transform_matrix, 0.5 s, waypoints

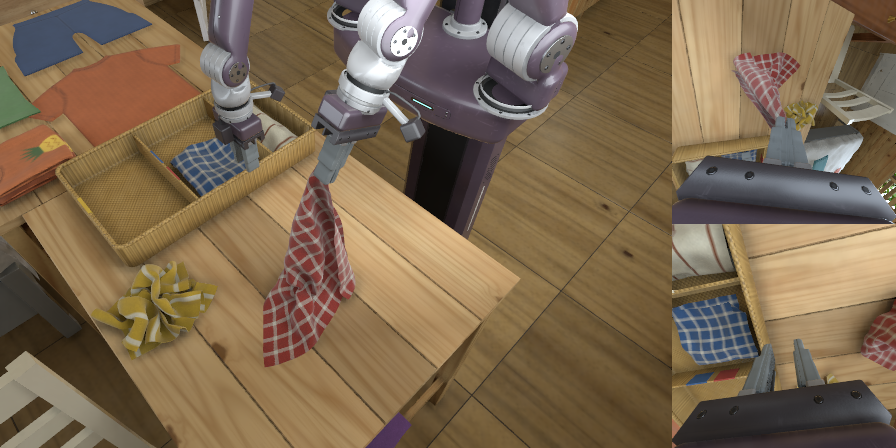R 409 -163 162, 0 0 -100, 0 100 0, 28. L 422 101 330, 42 -10 -90, 91 2 42, 2. Base. Camera 743 462 831, -42 -44 -79, -72 69 -1
right matrix: -1.000 0.001 -0.001 0.409 0.001 1.000 0.001 -0.163 0.001 0.001 -1.000 0.162; gripper: 0.028
left matrix: 0.024 0.908 0.419 0.422 0.995 0.018 -0.095 0.101 -0.094 0.419 -0.903 0.330; gripper: 0.002
base: 0.000 0.000 0.000

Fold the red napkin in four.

right matrix: -1.000 0.001 -0.002 0.408 0.001 1.000 0.001 -0.163 0.002 0.001 -1.000 0.162
left matrix: 0.025 0.908 0.419 0.422 0.995 0.017 -0.095 0.101 -0.093 0.419 -0.903 0.330; gripper: 0.003
